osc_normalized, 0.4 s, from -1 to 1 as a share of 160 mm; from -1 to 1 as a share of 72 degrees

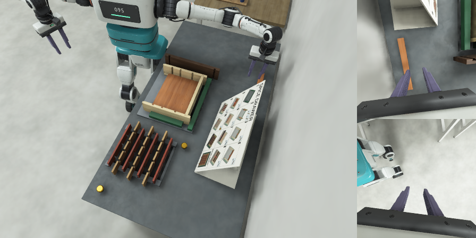R 328 -272 198, 0 0 -100, 87 -50 0, 47. L 192 726 106, 0 -1 -100, -12 -99 1, 42. Base. Camera 1073 516 1021, -49 -11 -86, -23 97 0

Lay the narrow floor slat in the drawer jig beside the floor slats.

[0.000, 0.000, 0.000, 0.000, 0.000, 0.000, 0.26, 0.029, 0.251, -0.218, 0.000, 0.000, 0.000, 0.34, 0.000, 0.000, 0.000]
